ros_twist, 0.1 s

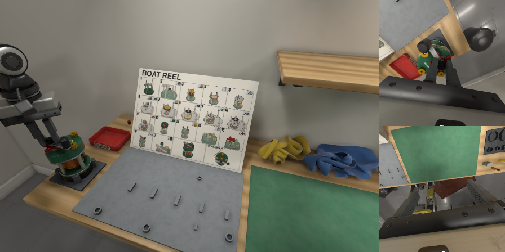R 370 -330 362, 0 0 -100, 0 -100 0, 110. L 411 471 165, 0 -1 -100, -64 77 0, 19. Base. Head 13 36. Camera 126 20 481, 79 18 -58, 23 -97 0

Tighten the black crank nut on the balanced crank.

right_twist: {linear: {x: 0.000, y: 0.000, z: 0.000}, angular: {x: 0.00, y: 0.00, z: 0.00}}
right_gripper: {position: 0.110}
left_twist: {linear: {x: -0.002, y: 0.003, z: 0.000}, angular: {x: 0.04, y: 0.01, z: -0.64}}
left_gripper: {position: 0.000}
cmd_vel: {linear: {x: 0.000, y: 0.000}, angular: {z: 0.00}}
head: {pan: 0.00, tilt: 0.00}
